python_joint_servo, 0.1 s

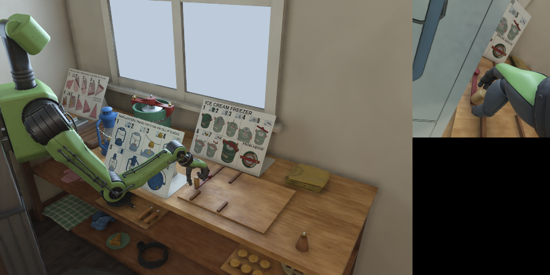R joints 23 -2 86 -72 -4, 609 -132 55, 0 0 -100, 100 7 0, 50, tips 15 14 124, 24 79 125, 6 80 125, -10 40 66. Torso joints 705. Base. Camera -33 -1229 918, 48 75 -46, 84 -54 -2
arm.servo_j([0.395, -0.042, 1.506, -1.257, -0.069])
arm.gripper.move(0.050)
arm.move_thumb(0.015, 0.014, 0.124)
arm.move_index(0.024, 0.079, 0.125)
arm.move_middle(0.006, 0.080, 0.125)
arm.move_ring(-0.010, 0.040, 0.066)
torso.move(0.705)
base.move(0.000, 0.000, 0.000)

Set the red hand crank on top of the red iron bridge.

arm.gripper.move(0.040)
arm.move_thumb(0.015, 0.020, 0.124)
arm.move_index(0.024, 0.075, 0.125)
arm.move_middle(0.006, 0.076, 0.125)
arm.move_ring(-0.010, 0.041, 0.066)
